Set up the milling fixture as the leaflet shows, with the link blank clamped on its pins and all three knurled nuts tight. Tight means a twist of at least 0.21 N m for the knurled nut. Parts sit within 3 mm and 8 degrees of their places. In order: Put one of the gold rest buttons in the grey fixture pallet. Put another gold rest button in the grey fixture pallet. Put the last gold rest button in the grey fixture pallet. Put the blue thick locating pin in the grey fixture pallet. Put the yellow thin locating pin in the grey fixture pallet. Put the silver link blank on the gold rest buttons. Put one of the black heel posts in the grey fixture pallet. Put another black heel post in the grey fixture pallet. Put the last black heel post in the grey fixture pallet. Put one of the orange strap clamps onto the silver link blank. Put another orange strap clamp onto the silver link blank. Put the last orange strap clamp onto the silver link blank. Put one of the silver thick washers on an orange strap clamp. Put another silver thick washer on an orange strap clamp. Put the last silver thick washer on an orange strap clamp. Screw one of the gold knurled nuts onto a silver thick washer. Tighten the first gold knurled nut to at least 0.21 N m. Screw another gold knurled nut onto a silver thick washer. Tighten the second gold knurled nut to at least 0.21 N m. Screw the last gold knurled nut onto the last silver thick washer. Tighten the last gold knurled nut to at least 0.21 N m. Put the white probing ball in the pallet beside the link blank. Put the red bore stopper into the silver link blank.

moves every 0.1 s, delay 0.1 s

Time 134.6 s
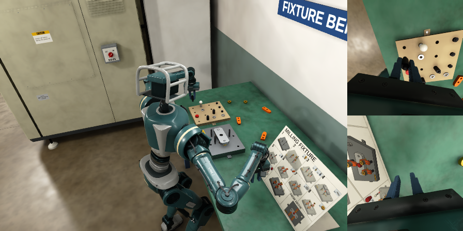C535 R581755458499600499402499479026e535711400 L513738645500600500598500478019e439697647

L511493449500513500500e519496502
L511497448499513500500e524496501
L512499447499513500500e529495500
L513500446500513500500
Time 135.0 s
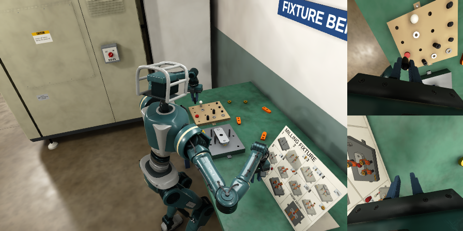C535 R581755458499600499402499479026e535711400 L517733625500600501591500460019e447694648

L512500445500513500500
L512500444499514500500
L512499446499514500500
L512499445499514500500
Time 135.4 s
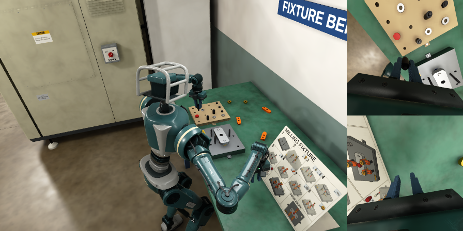C535 R581755458499600499402499479026e535711400 L522733602500600501582500443019e463692646

L511500447500513500500
L511500447500513500500e547492481
L512501448500513500500e547491476
L513503448499513500500
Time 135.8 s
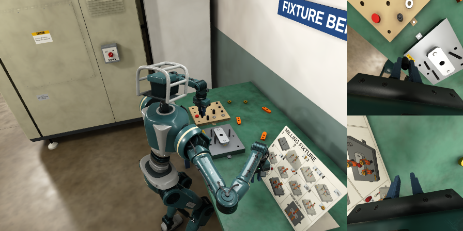C535 R581755458499600499402499479026e535711400 L526733579500600501569501428019e483690639

L512510451499513500500
L509518456499513500500
L505530471500513500500
L502538486500512499500
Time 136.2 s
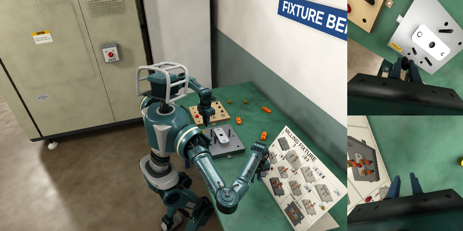C535 R581755458499600499402499479026e535711400 L530737559500600500554501416019e501690627

L500535497500507499500
L499526500499503500500
L500513501500501500500
hold
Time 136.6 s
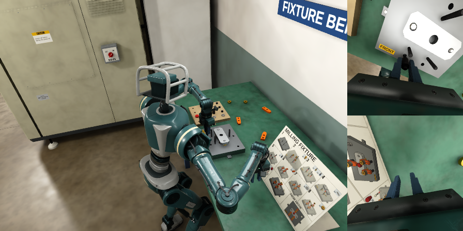C535 R581755458499600499402499479026e535711400 L531751555500600500545500410019e504698625

hold
hold
L499502500
L499505500
L499507499
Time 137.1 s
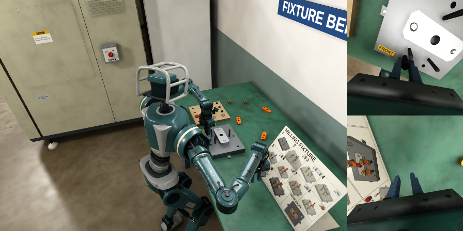C535 R581755458499600499402499479026e535711400 L531752555500600501544500410019e504698625

L500508499
L500506499
hold
hold
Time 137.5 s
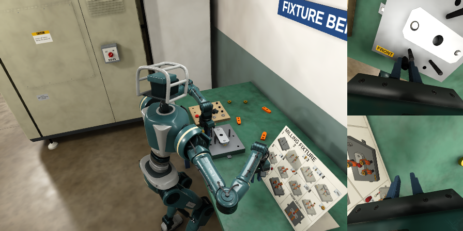C535 R581755458499600499402499479026e535711400 L530755555500600501544501410019e504700625

L499505499
L499509499
L499510499
L499506499499500500515
